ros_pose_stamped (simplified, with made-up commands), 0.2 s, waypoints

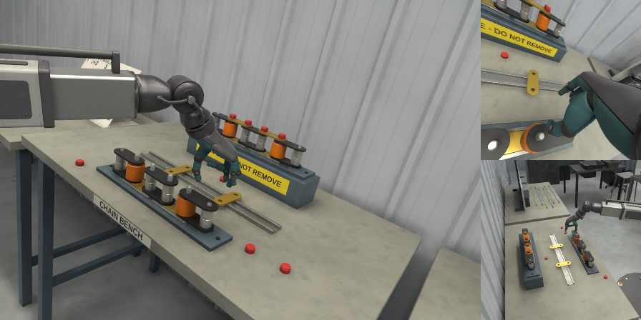R 726 -198 974, 4 8 -100, 90 -44 0, 30, tips 15 12 122, 21 85 123, 5 29 74, -13 82 120, -28 85 105. Base. Camera 178 -720 1311, 73 59 -35, 68 -71 21
pose: {position: {x: 0.7262, y: -0.1984, z: 0.9739}, orientation: {x: -0.847, y: -0.530, z: -0.038, w: 0.026}}
gripper: {position: 0.0302}
thumb: {thumb_x: 0.0154, thumb_y: 0.0116, thumb_z: 0.1222}
index: {index_x: 0.0207, index_y: 0.0850, index_z: 0.1233}
middle: {middle_x: 0.0052, middle_y: 0.0285, middle_z: 0.0740}
ring: {ring_x: -0.0126, ring_y: 0.0820, ring_z: 0.1195}
little: {little_x: -0.0279, little_y: 0.0854, little_z: 0.1054}
base: {forward: 0.0000, left: 0.0000, turn_left: 0.000}

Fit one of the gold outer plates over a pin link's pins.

pose: {position: {x: 0.7546, y: -0.1878, z: 0.9598}, orientation: {x: -0.905, y: -0.423, z: -0.042, w: 0.016}}
gripper: {position: 0.0303}
thumb: {thumb_x: 0.0154, thumb_y: 0.0115, thumb_z: 0.1222}
index: {index_x: 0.0207, index_y: 0.0853, index_z: 0.1236}
middle: {middle_x: 0.0052, middle_y: 0.0283, middle_z: 0.0744}
ring: {ring_x: -0.0127, ring_y: 0.0821, ring_z: 0.1195}
little: {little_x: -0.0278, little_y: 0.0856, little_z: 0.1062}
base: {forward: 0.0000, left: 0.0001, turn_left: 0.000}
